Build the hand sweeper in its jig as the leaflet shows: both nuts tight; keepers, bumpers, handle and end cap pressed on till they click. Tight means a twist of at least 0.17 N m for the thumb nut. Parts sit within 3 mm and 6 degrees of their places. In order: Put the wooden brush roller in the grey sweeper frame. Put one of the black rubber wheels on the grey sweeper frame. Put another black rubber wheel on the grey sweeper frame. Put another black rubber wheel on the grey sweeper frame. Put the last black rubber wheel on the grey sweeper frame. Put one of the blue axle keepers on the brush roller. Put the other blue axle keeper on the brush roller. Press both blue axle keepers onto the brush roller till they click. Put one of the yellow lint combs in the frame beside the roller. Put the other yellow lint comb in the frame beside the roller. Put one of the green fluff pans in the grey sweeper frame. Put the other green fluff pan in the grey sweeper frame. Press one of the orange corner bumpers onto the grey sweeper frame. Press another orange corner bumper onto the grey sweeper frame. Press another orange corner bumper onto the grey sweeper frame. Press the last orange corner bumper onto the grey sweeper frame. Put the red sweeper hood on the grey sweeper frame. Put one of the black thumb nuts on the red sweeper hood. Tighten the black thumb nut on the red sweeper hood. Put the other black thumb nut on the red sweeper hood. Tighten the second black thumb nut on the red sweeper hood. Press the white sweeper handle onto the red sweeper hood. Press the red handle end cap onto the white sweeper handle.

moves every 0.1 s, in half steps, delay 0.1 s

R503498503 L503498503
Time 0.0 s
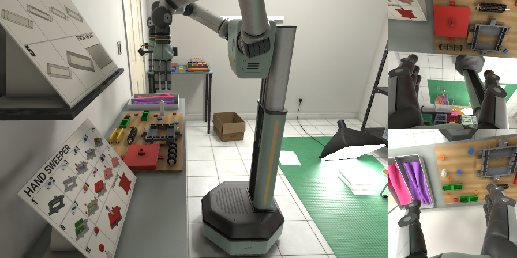C524 R445567620500600500502500400126t500425645i523574647m500574647r477574647e489487678 L470560500500600500498500600126t500576645i523426647m500426647r477426647e539466475

R503500503
Re496500498 Le493496501
Re494496499 L503500500e489492499
Re494490499 Le486488496
Re492488499 Le483484496
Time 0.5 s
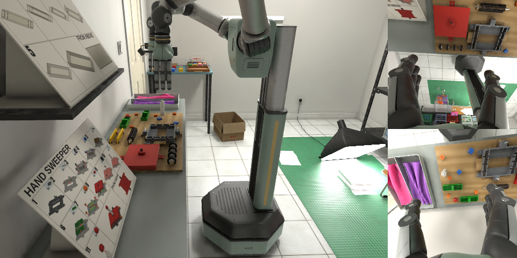C524 R445567620500600500502500400126t500425645i523574647m500574647r477574647e489487678 L470560500500600500498500600126t500576645i523426647m500426647r477426647e539465475

R503500500e490486500 Le483480496
Re490486500 Le481478495
Re490484500 Le481478495
Re490482500 Le481476495
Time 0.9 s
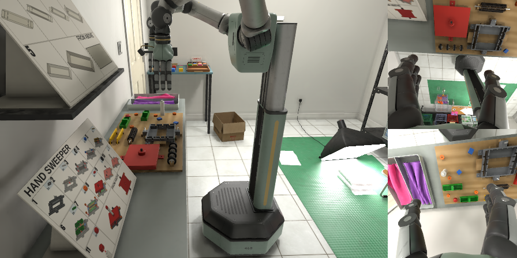C524 R445567620500600500502500400126t500425645i523574647m500574647r477574647e488484679 L470560500500600500498500600126t500576645i523426647m500426647r477426647e536461474

Re490482500 Le479476497
Re492482499 Le479476497
Re492484499 Le479478497
Re492484499 Le480480498
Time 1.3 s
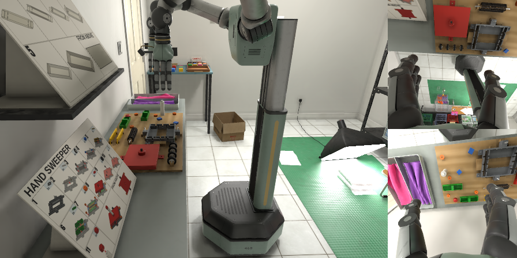C524 R445567620500600500502500400126t500425645i523574647m500574647r477574647e486479679 L470560500500600500498500600126t500576645i523426647m500426647r477426647e533456472

Re493488498 Le483482498
Re495490497 L503496503e484486500
R503496503e496492498 Le487488500
Re497496500
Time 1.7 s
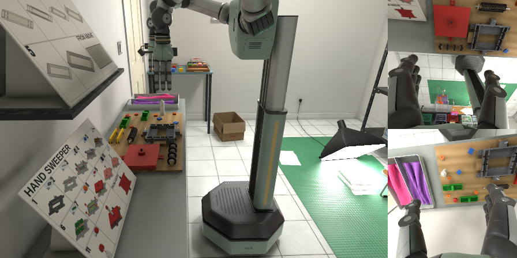C524 R445567620500600500502500400126t500425645i523574647m500574647r477574647e485476679 L470560500500600500498500600126t500576645i523426647m500426647r477426647e530452471

hold
hold
hold
R520498502e504488502
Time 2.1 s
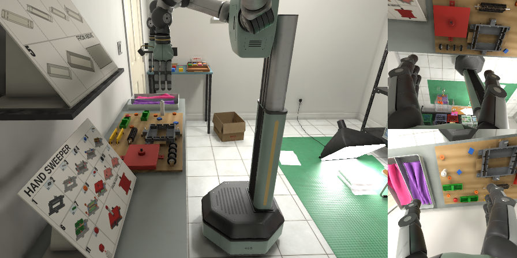C524 R445567620500600500502500400126t500425645i523574647m500574647r477574647e484476679 L470560500500600500498500600126t500576645i523426647m500426647r477426647e530451471

R538498502e511476507
R541498502e511474504
R533498502e510476502
R518498500e506484501
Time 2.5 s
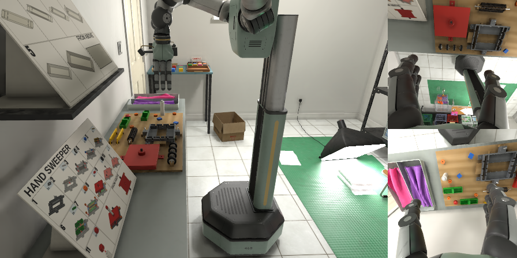C524 R451567620500600500502500400126t500425645i523574647m500574647r477574647e486471681 L470560500500600500498500600126t500576645i523426647m500426647r477426647e530451471

R507500502
hold
hold
hold
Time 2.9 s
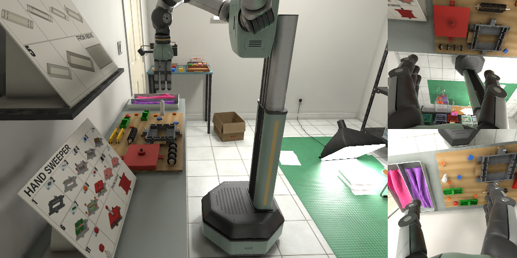C524 R452567620500600500502500400126t500425645i523574647m500574647r477574647e487469681 L470560500500600500498500600126t500576645i523426647m500426647r477426647e530451471

hold
R505496503
R505496503
hold
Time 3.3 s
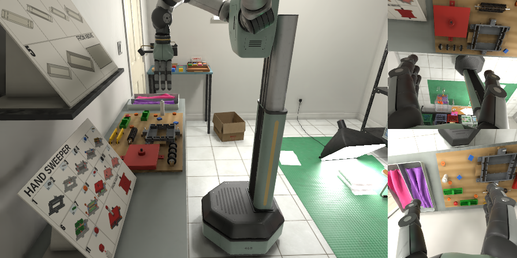C524 R453567621500600500502500400126t500425645i523574647m500574647r477574647e487469681 L470560500500600500498500600126t500576645i523426647m500426647r477426647e530451471

hold
hold
R504498502 B501503504
B503508514
B505515526
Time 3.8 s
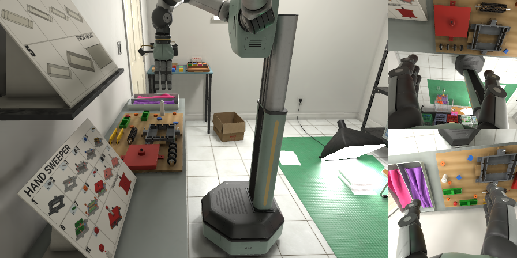C524 R453567619500600500503500400126t500425645i523574647m500574647r477574647e487469680 L471560499500600500497500600126t500576645i523426647m500426647r477426647e530451470

B507522536
B509530547
B511536556
B512540563
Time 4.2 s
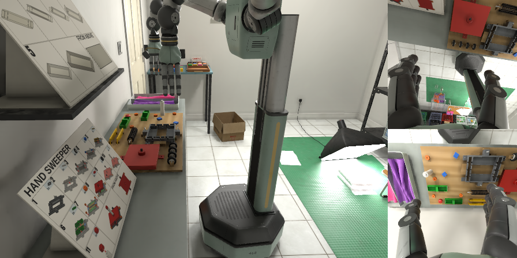C524 R447567593500600500515500401126t500425645i523574647m500574647r477574647e476469661 L480560476500600500485500599126t500576645i523426647m500426647r477426647e541451457

B513544571
B513546575
B513548578
B513549579
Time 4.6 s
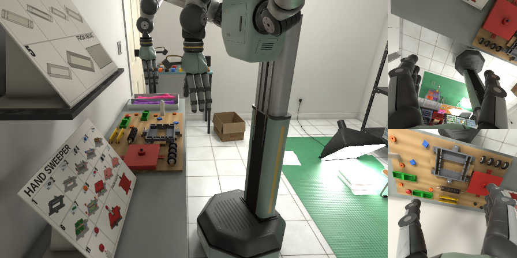C524 R446567544500600500536500407126t500425645i523574647m500574647r477574647e460469619 L503560437500600500464500593126t500576645i523426647m500426647r477426647e565451432

B513548577
B513547576
B512544571
B512540565
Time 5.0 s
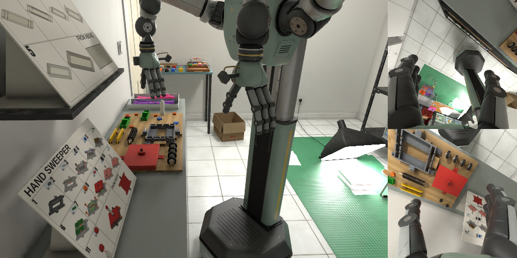C524 R457567492500600501556500417126t500425645i523574647m500574647r477574647e453469568 L537560401500600500444500583126t500576645i523426647m500426647r477426647e599451412

B511535557
B509529549
B507524539
B506517528
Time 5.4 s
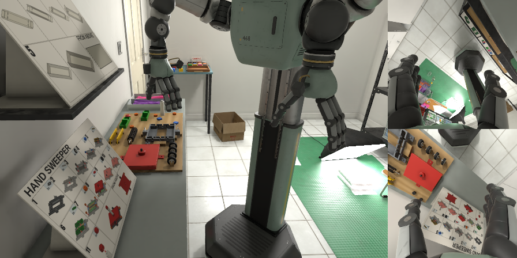C524 R472567458500600501569501428126t500425645i523574647m500574647r477574647e455469530 L566560382500600500431500572126t500576645i523426647m500426647r477426647e627450402

B504510517
hold
hold
hold
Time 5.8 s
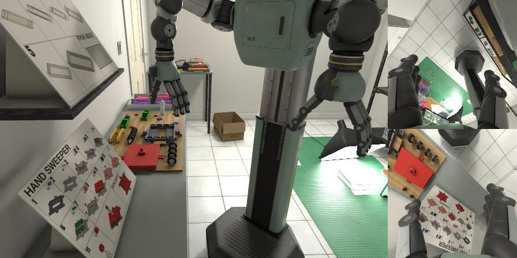C524 R476567450500600501572501431126t500425645i523574647m500574647r477574647e457469518 L573560377500600500428500569126t500576645i523426647m500426647r477426647e636450399

hold
hold
hold
hold
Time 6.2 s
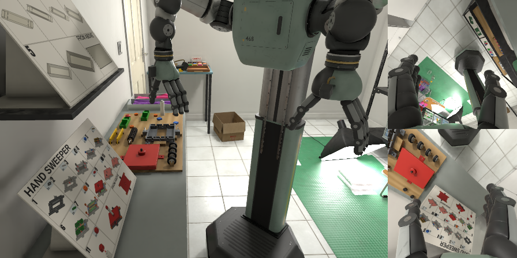C524 R476567451500600500572500431126t500425645i523574647m500574647r477574647e457469518 L573560378500600500428500569126t500576645i523426647m500426647r477426647e636451399

R500498503
hold
hold
R491508520500512500500t500502500i500498500m500498500r500498500
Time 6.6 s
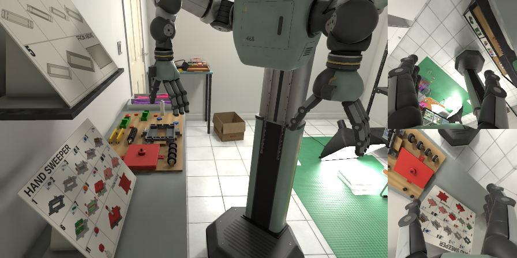C524 R476567450500600500572500431126t500425645i523574647m500574647r477574647e457469518 L573560378500600500428500569126t500576645i523426647m500426647r477426647e636451399

R481518537500524500500t500506500i500494500m500494500r500494500
R466532559500540500500t500509500i500491500m500491500r500491500
R454546580500552500500t500510500i500490500m500490500r500490500
R446554594500562500500t500510500i500490500m500490500r500490500e467540582
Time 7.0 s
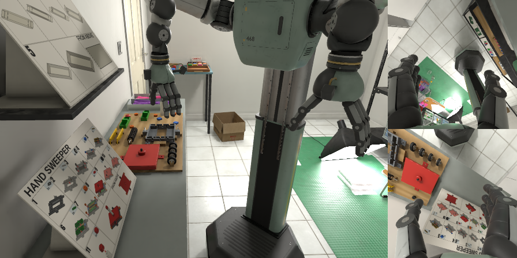C524 R470572459500600501555501416117t500432645i523566647m500566647r477566647e454472524 L573560377500600500428500569126t500576645i523426647m500426647r477426647e636451399

R444556598500566500500t500508500i500489500m500489500r500489500e472540588
R444558598500566500500t500507499i500489499m500489499r500489499e477544592
R445558597500564500500t500506499i500489499m500489499r500489499e484544591
R447554596500564500500t500506500i500489500m500489500r500489500e493540586
